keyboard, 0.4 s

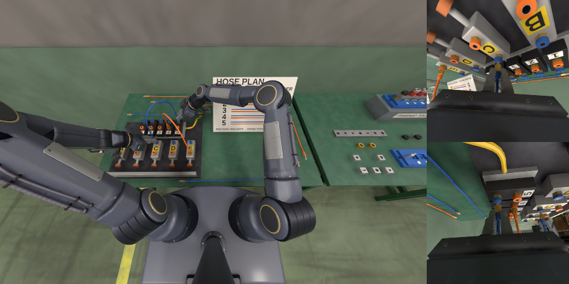R -191 610 514, -70 71 0, 1 0 -100, 10. L -306 612 366, 45 77 46, -71 0 70, 10. Base. Head 0 60. Camera 715, 0 87 50, 100 0 0

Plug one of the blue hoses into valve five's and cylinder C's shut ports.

R> f9 x10 L> f6 x10
